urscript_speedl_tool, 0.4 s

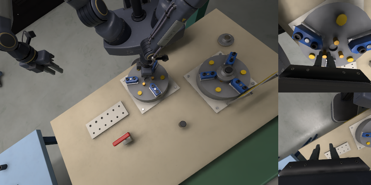R -483 471 274, 1 100 0, 99 -1 13, 32. L -102 661 315, -27 96 -2, 6 0 -100, 15. Base. Camera 763, -18 94 29, 98 19 0

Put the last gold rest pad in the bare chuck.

speedl(in_tool([0.000, 0.000, 0.000, 0.00, 0.00, 0.00]), a=5) # right
rq_move(182) # right
speedl(in_tool([0.007, -0.001, 0.019, 0.00, 0.00, 0.00]), a=5) # left
rq_move(255) # left
set_base([0.000, 0.000, 0.000])
